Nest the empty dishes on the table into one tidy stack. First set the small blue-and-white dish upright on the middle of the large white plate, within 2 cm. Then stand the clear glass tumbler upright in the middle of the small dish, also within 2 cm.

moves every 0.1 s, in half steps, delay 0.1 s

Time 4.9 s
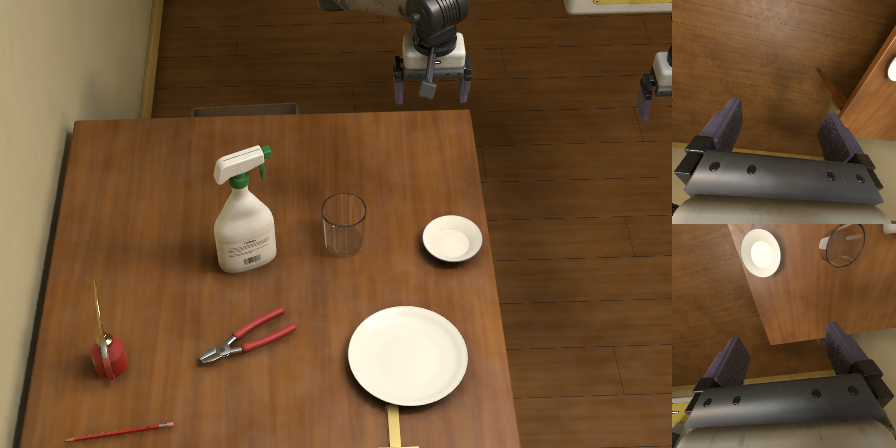C550 R538823594500600500400500497094e502812657 L640832592500600500400500497094e713820603

hold
B500495504
B500483515
B500467528
B499454539
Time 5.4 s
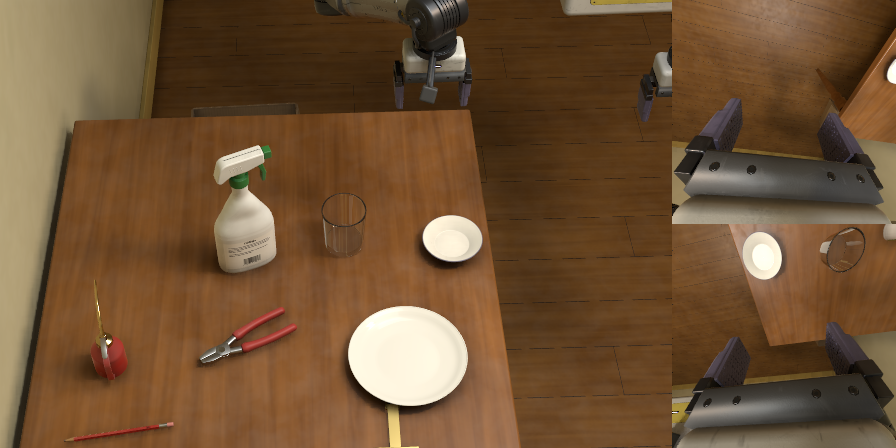C550 R538823590500600500400500494094e500812655 L640832592500600500400500494094e713820604

B498448543
B497450541
B496460534
B496475522
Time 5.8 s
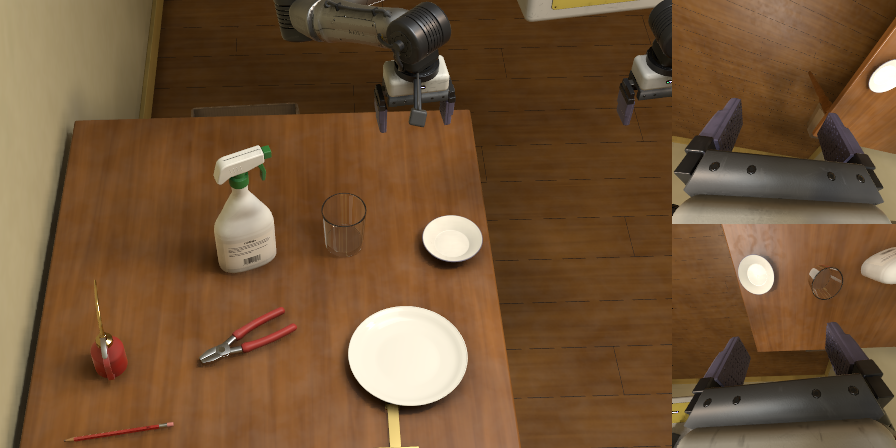C550 R529822576500600500402500481094e484812634 L630832591500600500402500481094e701820614

hold
hold
hold
hold
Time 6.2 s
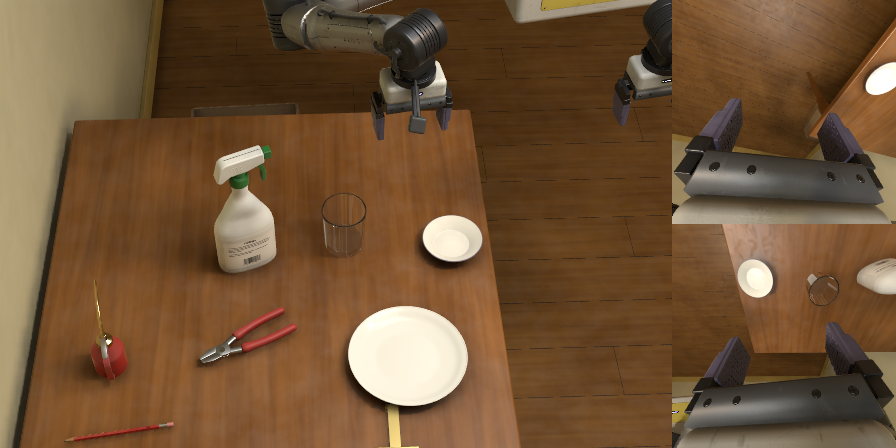C550 R530823575500600500402500479094e482812632 L630832592500600500402500479094e701820615

hold
hold
hold
R502518506498510491460
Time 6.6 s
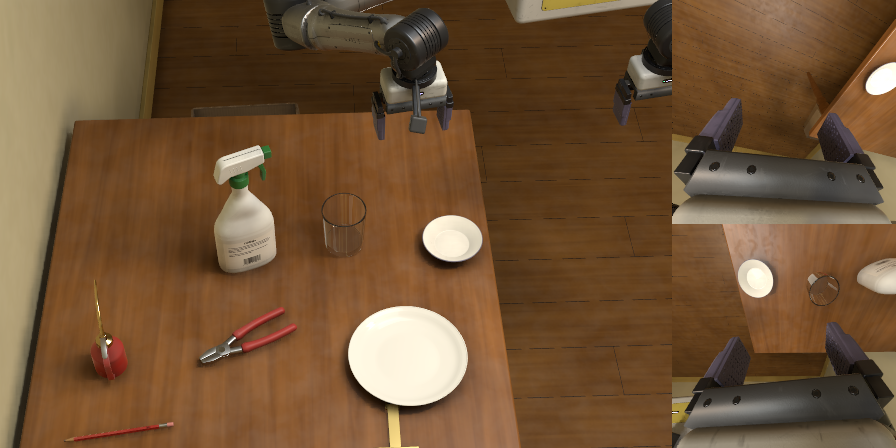C550 R529823575500600500402500479094e482812632 L630832592500600500402500479094e701820615

R505536512495518486460
R506548519494524481460
R507552520493528477500
R509556519492530475460
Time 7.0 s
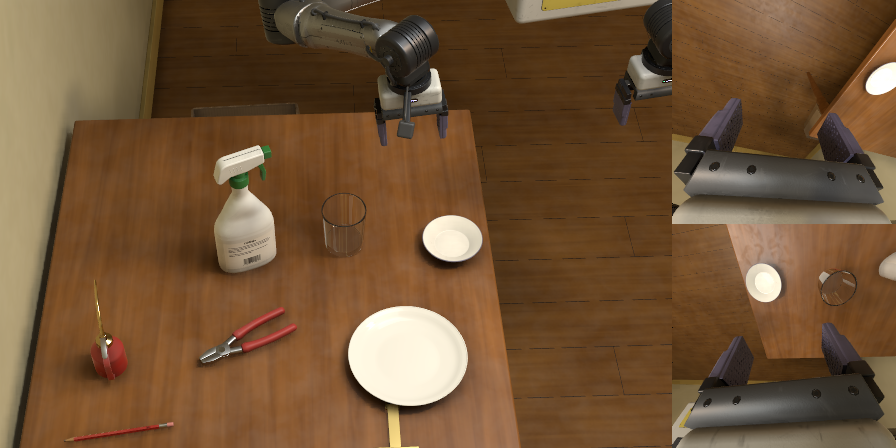C550 R531832579513599495401513496076e477814641 L630832592500600500402500479094e700820615

R507556517492530475460
R507556517492528475460
R507556517492528475463
R507558517493528477500
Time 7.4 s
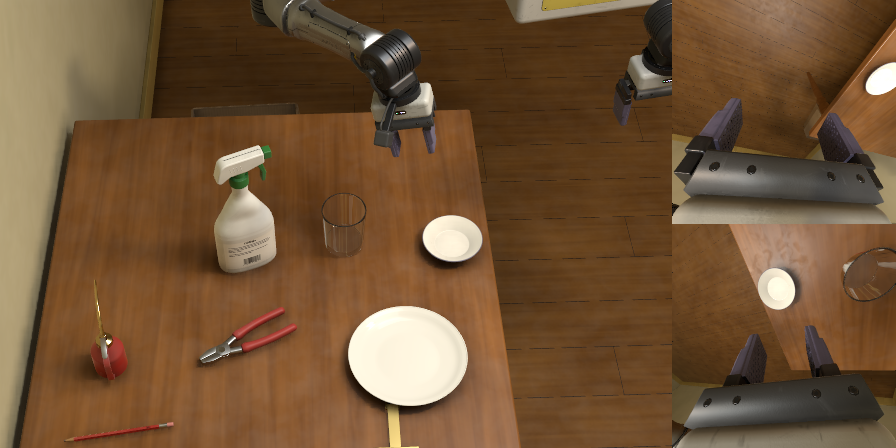C550 R533844582528595484406530516040e472814655 L630832592500600500402500479094e701820615

R507558517493528477500
R507558517492530475500
R506558516492530475500
R508560515493528477500
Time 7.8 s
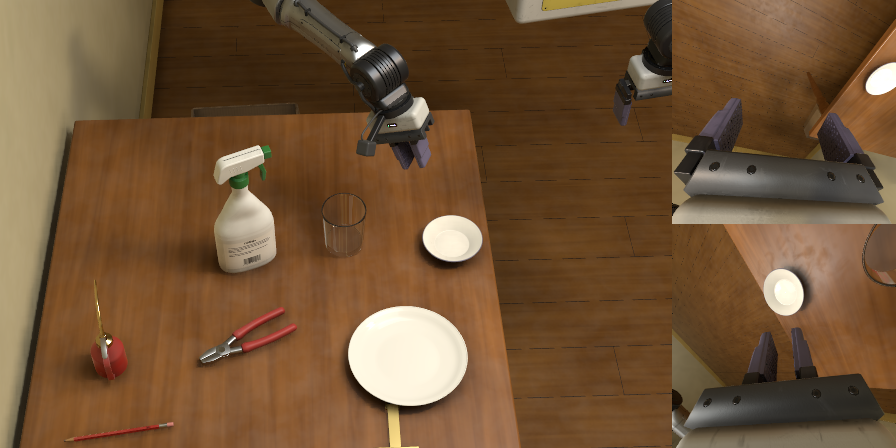C550 R534857586539588472418547533021e469812666 L630832592500600500402500479094e701820615

R508562515493528477500
R509564513492530475500
R508566512490530477500e497502518
R509570510491528478500
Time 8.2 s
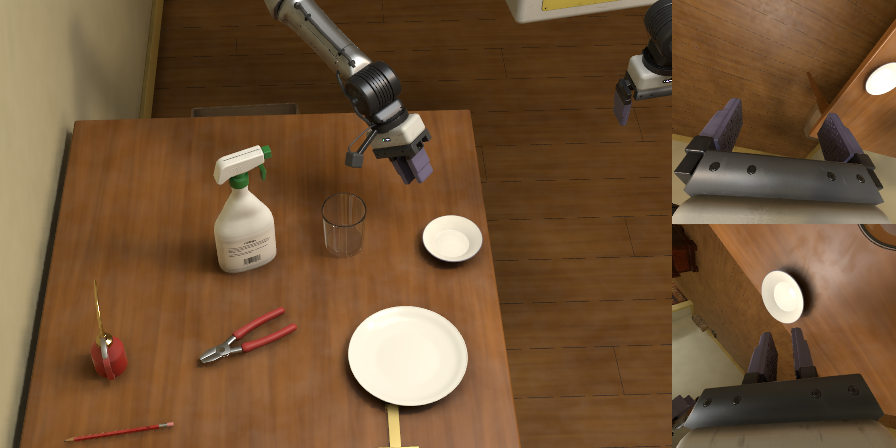C550 R536871589546578458436562546021e469810671 L630832592500600500402500479094e701820615

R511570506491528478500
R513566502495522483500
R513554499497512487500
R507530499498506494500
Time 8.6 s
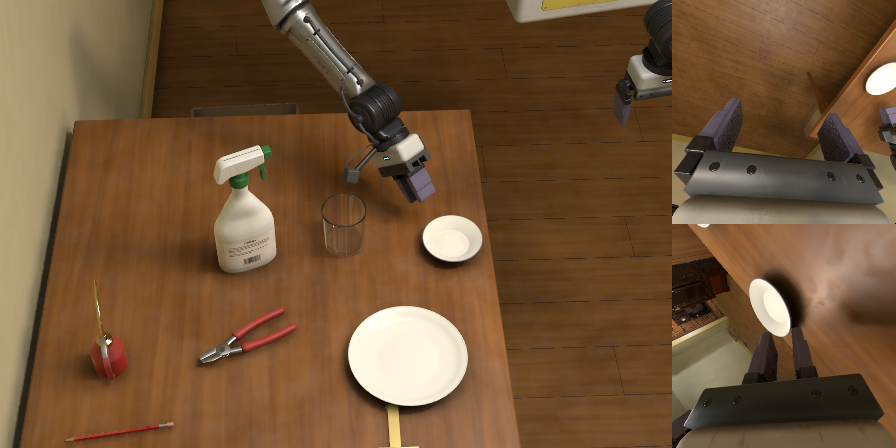C550 R539885589548570447453572551021e469813668 L630832592500600500402500479094e701820615

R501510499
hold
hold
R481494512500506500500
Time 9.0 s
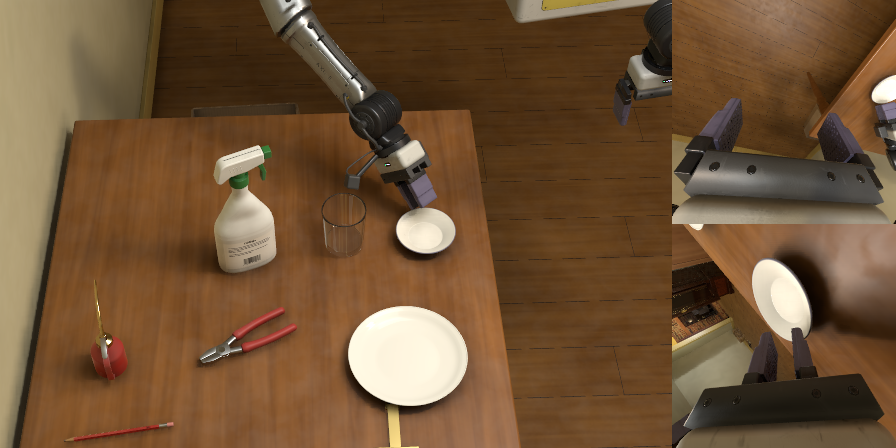C550 R539886589548569446454572552021e469814667 L630832592500600500402500479094e701820615

R463488525500512500500
R445490535500518500500
R441496533500520500500
R452506524500516500500
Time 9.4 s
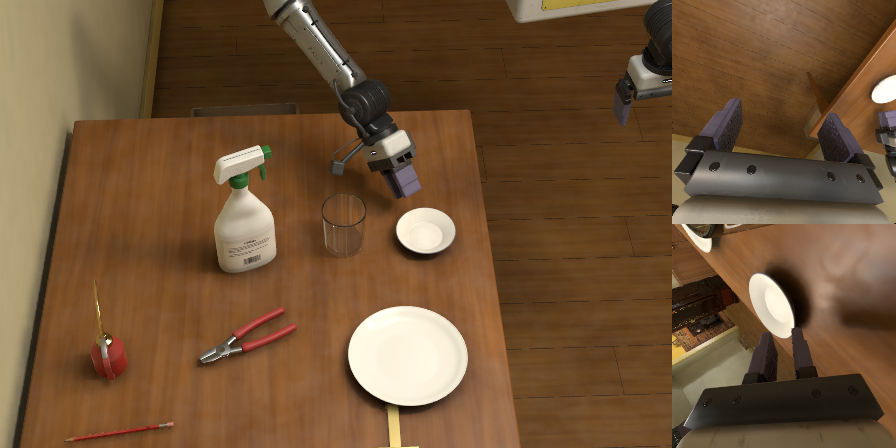C550 R528884595542569441460572557021e468809679 L630832592500600500402500479094e701820615

R471512512500512500500
R487510503
hold
hold
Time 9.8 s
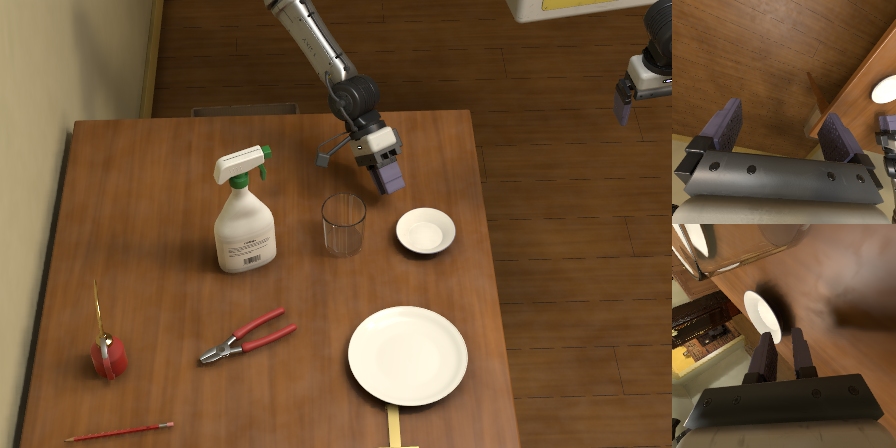C550 R525886597538569439463572559021e468810682 L630832592500600500402500479094e701820615

hold
R515502492
R531506486
R535514479
R530520476
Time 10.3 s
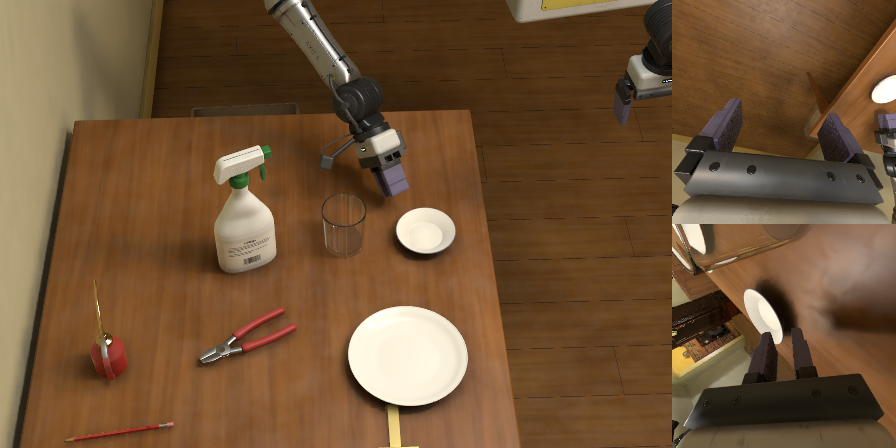C550 R527887596538569439463572559021e468812680 L630832592500600500402500479094e701820615

R521524476
R516526475
R512524481
R509518486
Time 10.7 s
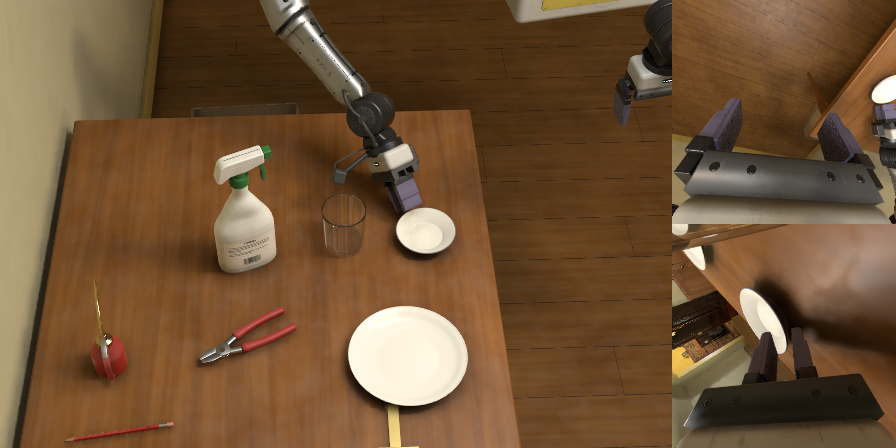C550 R533891590538569439463572559021e469817671 L630832592500600500402500479094e700820615

R506510492
hold
hold
hold
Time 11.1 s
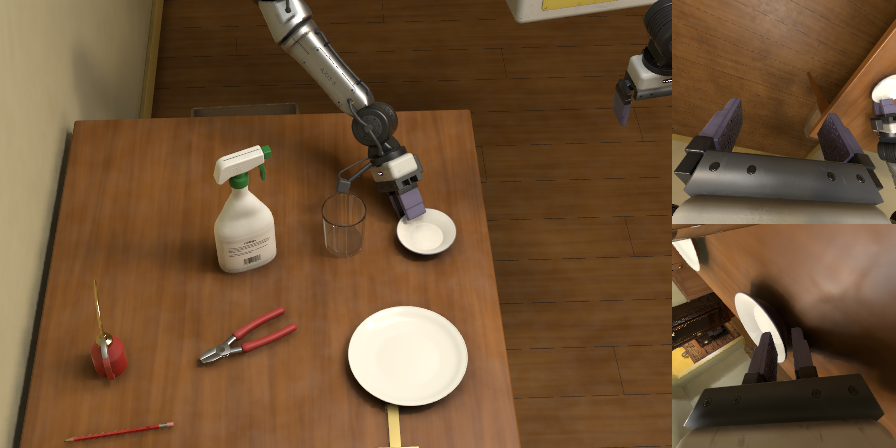C550 R534894588538569439463572559021e469818667 L630832592500600500402500479094e701820615

R499500501500500500479
hold
R500500500
hold
hold
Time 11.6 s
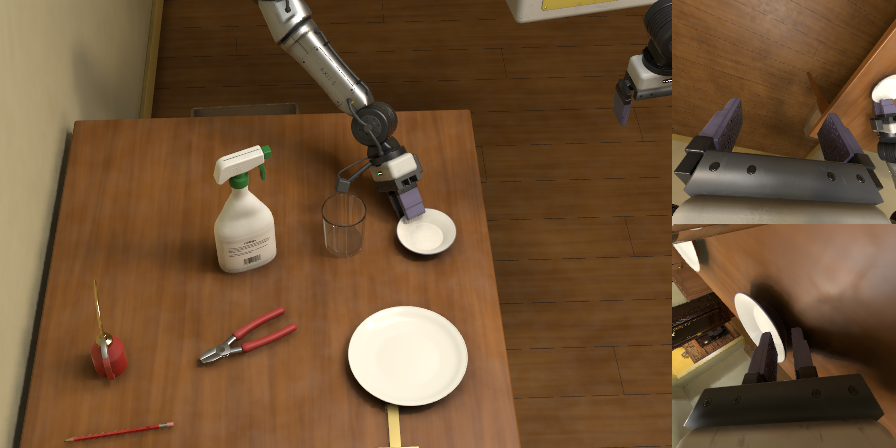C550 R534894588538569439463572559021e469818667 L630832592500600500402500479094e701820615

hold
hold
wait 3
R500476500
R500454500
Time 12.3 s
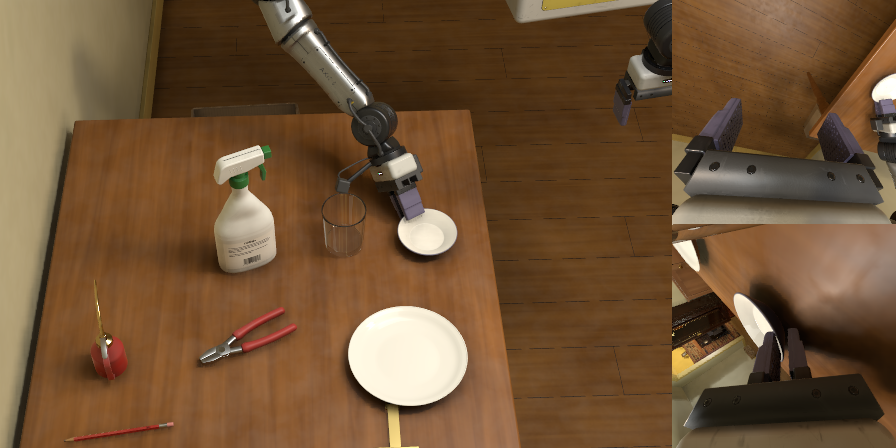C550 R534894588538569439463572559013e469818667 L630832592500600500402500479094e701820615

R500444500
R500446500
R500464500
hold
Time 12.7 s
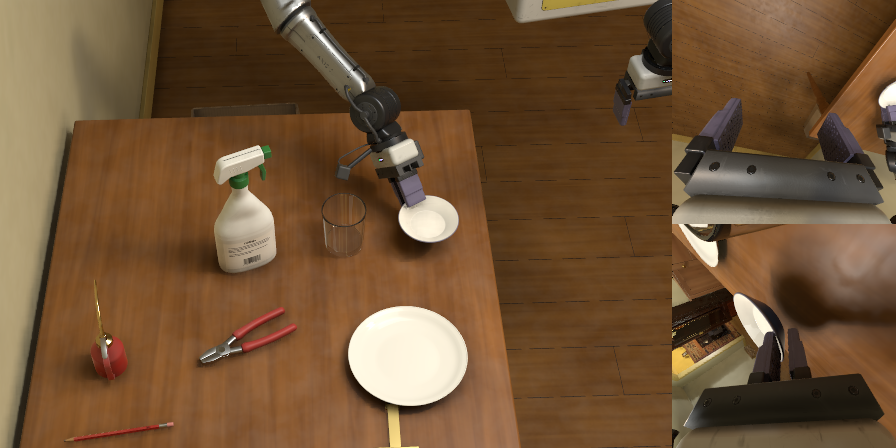C550 R534882588538570439463572559013e468815673 L630832592500600500402500479094e701820615

hold
hold
R499474487500502500500e498504504
R498448470500506500500
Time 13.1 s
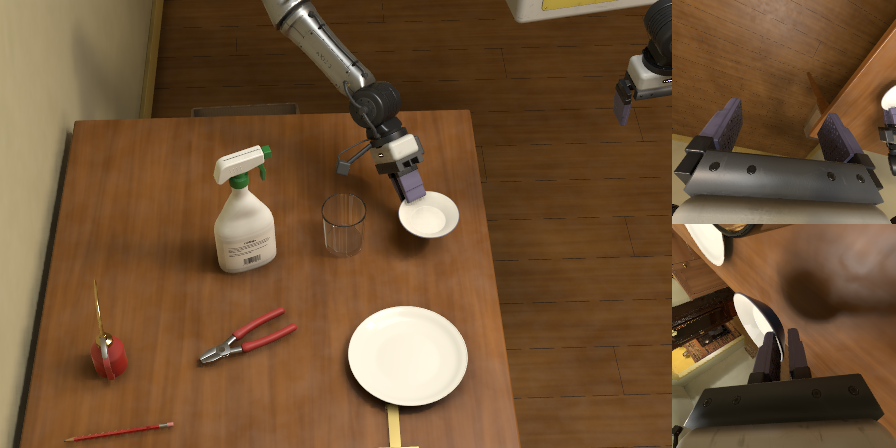C550 R534882588538570439463572559013e468815673 L630832592500600500402500479094e701820615

R494444439500510500500
R488458409499514499500
R487476392497516500500
R487490389499518501500
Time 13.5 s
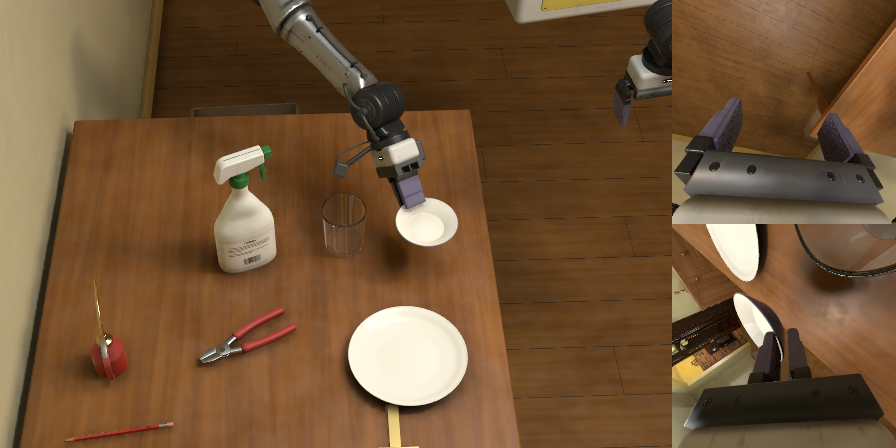C550 R532872573533570436469572562013e469816667 L630832592500600500402500479094e700820615

R487504389500518500500
R487512389499518499500
R487522389499518501500
R487530392499518501500e538510413
